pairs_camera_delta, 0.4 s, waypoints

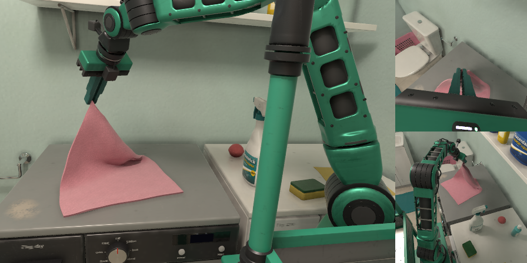R -313 -96 862, -50 58 64, 70 -16 70, 6. Camera 1266, 7 -96 -28

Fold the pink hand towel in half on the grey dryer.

position x=+1 y=+2 z=-2 rotation rx=+0.5 ry=+0.1 rz=+0.4 grip=+1
